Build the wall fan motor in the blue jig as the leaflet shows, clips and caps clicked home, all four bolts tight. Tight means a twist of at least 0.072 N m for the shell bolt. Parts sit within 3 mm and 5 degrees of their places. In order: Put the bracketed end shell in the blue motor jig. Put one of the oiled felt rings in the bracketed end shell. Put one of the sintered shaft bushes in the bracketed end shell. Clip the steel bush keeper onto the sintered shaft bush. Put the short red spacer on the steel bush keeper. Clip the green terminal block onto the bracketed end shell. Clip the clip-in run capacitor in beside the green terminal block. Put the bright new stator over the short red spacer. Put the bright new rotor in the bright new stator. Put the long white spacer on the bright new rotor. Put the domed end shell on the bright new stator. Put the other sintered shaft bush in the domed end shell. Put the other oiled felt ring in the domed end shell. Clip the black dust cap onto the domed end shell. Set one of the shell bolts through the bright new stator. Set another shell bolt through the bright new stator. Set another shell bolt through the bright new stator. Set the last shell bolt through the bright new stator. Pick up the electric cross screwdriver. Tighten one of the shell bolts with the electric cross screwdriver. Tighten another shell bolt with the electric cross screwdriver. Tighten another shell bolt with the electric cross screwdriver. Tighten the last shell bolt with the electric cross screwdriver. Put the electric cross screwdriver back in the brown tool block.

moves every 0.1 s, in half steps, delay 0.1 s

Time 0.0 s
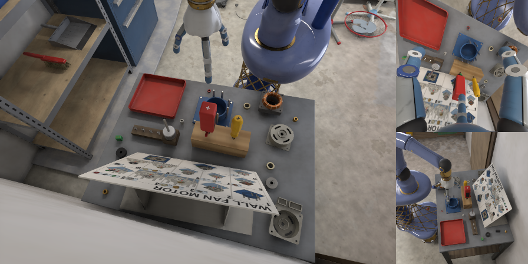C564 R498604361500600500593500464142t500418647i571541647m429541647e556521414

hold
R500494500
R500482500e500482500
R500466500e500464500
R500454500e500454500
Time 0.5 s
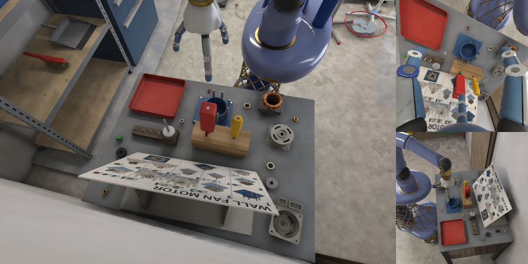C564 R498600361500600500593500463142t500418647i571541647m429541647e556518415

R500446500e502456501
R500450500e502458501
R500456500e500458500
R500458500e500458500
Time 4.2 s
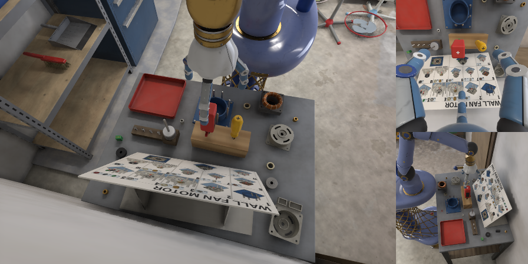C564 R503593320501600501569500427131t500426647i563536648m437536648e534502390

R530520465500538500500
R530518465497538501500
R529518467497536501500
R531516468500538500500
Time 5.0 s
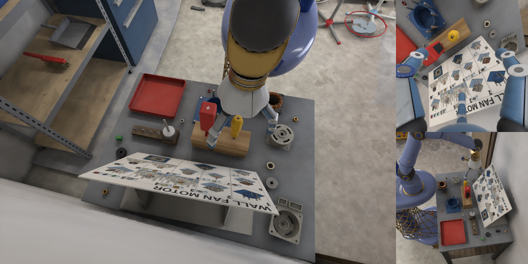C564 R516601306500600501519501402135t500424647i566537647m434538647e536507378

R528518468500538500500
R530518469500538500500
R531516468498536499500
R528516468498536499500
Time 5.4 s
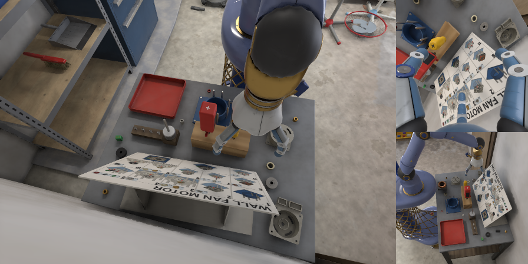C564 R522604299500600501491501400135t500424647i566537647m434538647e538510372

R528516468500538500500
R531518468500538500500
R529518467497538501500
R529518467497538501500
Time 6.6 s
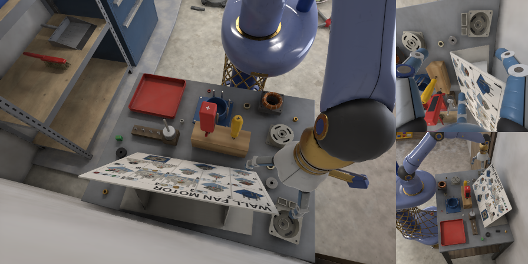C564 R542617276500600501418501443135t500424647i566538647m434538647e551528351

R534536463500536500500
R535544461500538500500
R535554461498538499500
R533570464498534499500
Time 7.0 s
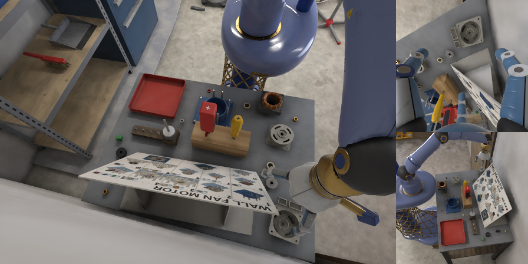C564 R549624269500600501407500465135t500424647i566538647m434538647e554536346

R529582467498526499500
R521586476497516501500
R512582486
R505560496
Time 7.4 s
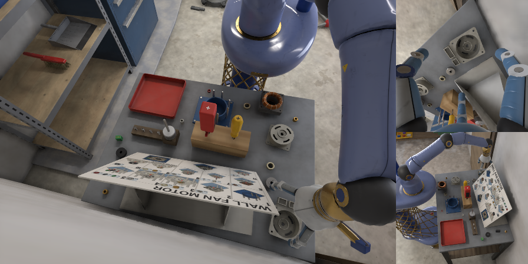C564 R555641262500600501401500484135t500424647i566538647m434538647e557550339

R501536498
R500516500
hold
hold
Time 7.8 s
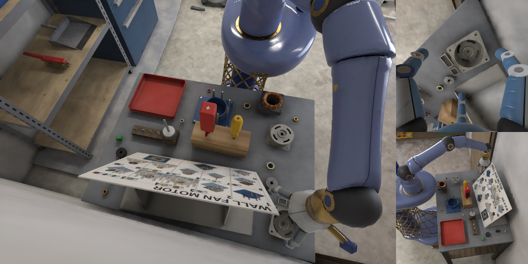C564 R555650262500600500401500484135t500424647i566538647m434538647e558556337

hold
hold
hold
R501516498
R503534495
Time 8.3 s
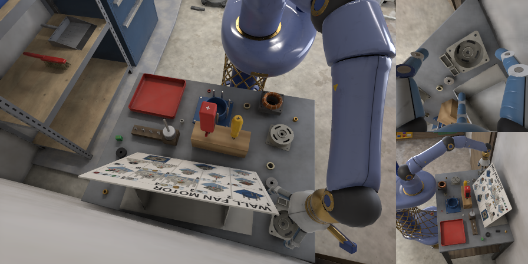C564 R555650262500600500401500484135t500424647i566538647m434538647e558555337

R503544495501500498500
R504544498
R501538498
R501528498
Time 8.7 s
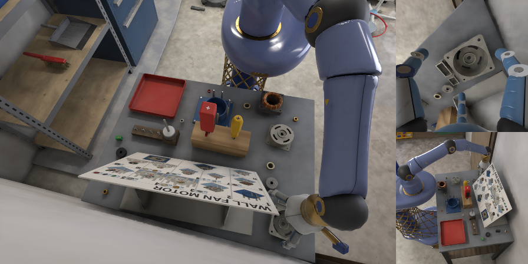C564 R556660261501600501401501484135t500424647i566538647m434538647e557564335

R500516500
R500506500
hold
hold
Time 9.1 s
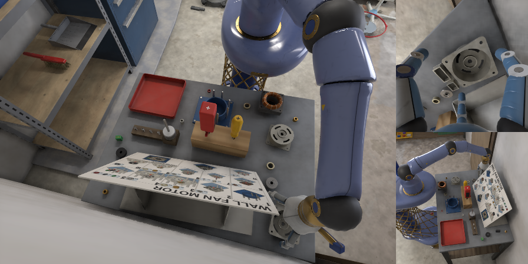C564 R556662261501600500401501484135t500424647i566538647m434538647e557565334

R497500501t500505500i497499500m503499500
Rt500507500i495498500m505498500
Ri495498500m505498500
Ri496497500m504497500
Ri496497500m504497500
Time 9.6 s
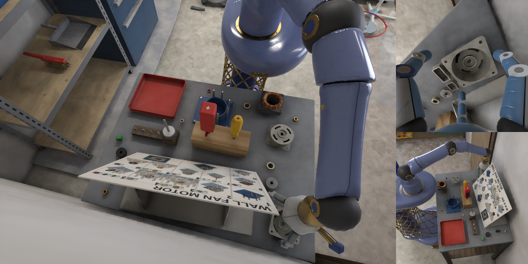C564 R556662261501600500401501484123t500431647i560535647m440535647e557565334

Rt500501500i496497500m504497500
Rt500502500i501500500m504498500
Rt500503500m504498500
Rt500504500m505498500
Rt500504500i500501500m505497500
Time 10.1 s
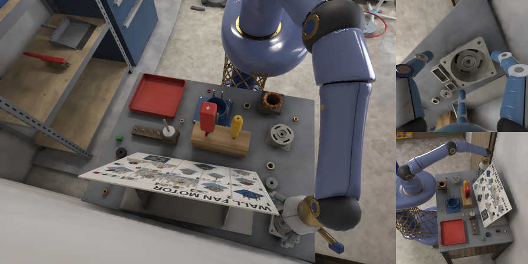C564 R556662261501600500401501484116t500434647i560534647m445532647e557565334

Rt500503500m504497500
Rt500503500m504497500
Rm505497500
Rt500503500m505498500
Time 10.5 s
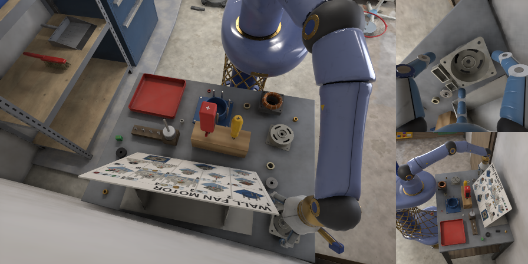C564 R556662261501600500401501484109t500438647i560535647m451528646e557565334

Rm505498500
Rt500503500m501500500
hold
Rt500503500m499500500
hold
Rt500502500
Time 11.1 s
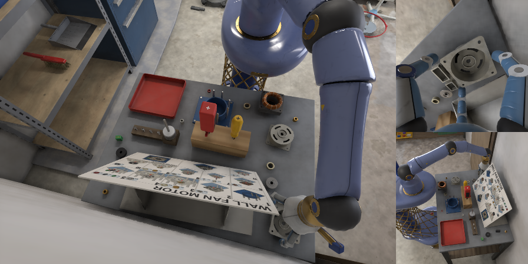C564 R556662261501600500401501484104t500443647i560535647m453527646e557565334

Rt500502500
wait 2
R500500500t500499500i496497501m504498500
Rt500503500i491494501m509495499
Rt500506500i489493501m511493499
hold
Rm509496500
hold
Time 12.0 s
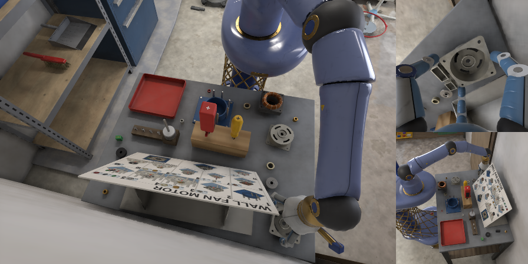C564 R556662261501600500401501484099t500444647i557533647m455525646e557565334

R500494500t500507500
R500484500i493494501m504497500
R500478500t500507500
R500478500
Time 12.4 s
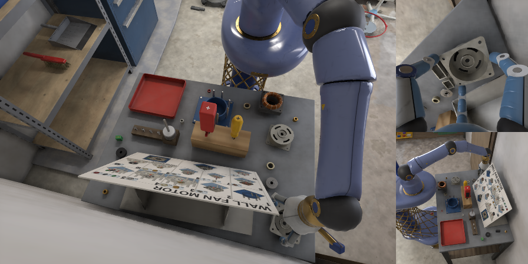C564 R556660261501600500401501484095t500444647i555533647m459524647e557563335

R500482500i495493501m503496500
hold
hold
hold
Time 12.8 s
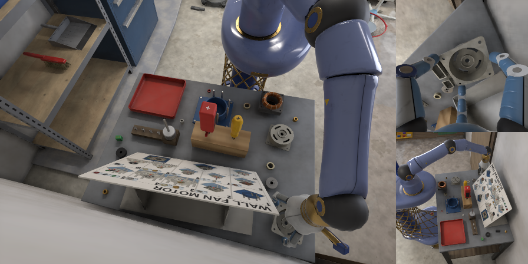C564 R556658261501600500401501484095t500444647i555532647m459523647e557562335

hold
Ri495492501m502496499
hold
hold
B496501501
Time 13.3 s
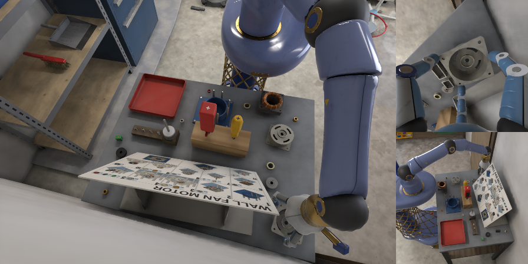C564 R556658261501600500401501484095t500444647i556530647m459523646e557562335

B486504501
R501496503 B473509501
B464512502
B462512503
